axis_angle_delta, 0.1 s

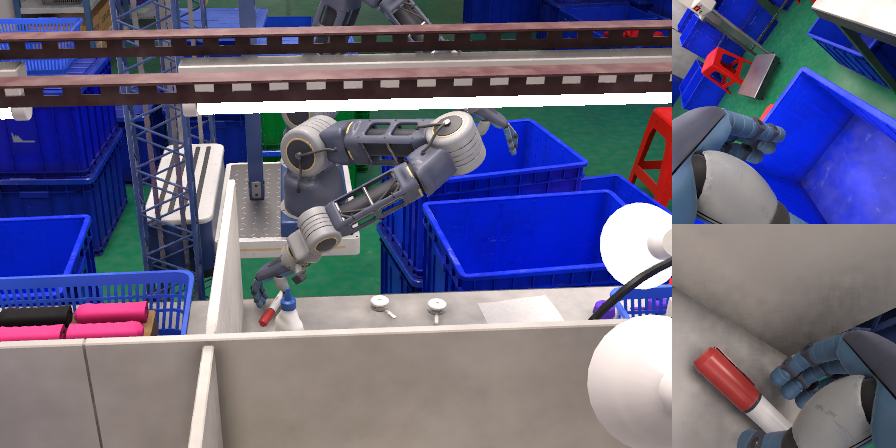R 101 -390 23, 1 0 -100, -92 39 -1, 38, tips 13 14 105, 18 65 105, 3 65 106, -11 65 102. L 616 -108 240, 0 0 -100, -100 0 0, 81, tips 13 10 103, 18 -89 104, 3 -89 105, -11 -90 102. Camera 158 -1863 980, 5 88 -46, 100 -6 -1

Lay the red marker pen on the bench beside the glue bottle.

right position: 0.0 -0.1 -0.8; rotation: 0.18 0.52 -0.83 0.5; thumb: 0.0 0.0 -0.1; index: 0.0 0.0 0.0; middle: 0.0 0.0 0.0; ring: 0.0 0.0 0.0
left position: 0.0 0.0 0.0; rotation: -0.37 -0.93 0.07 0.1
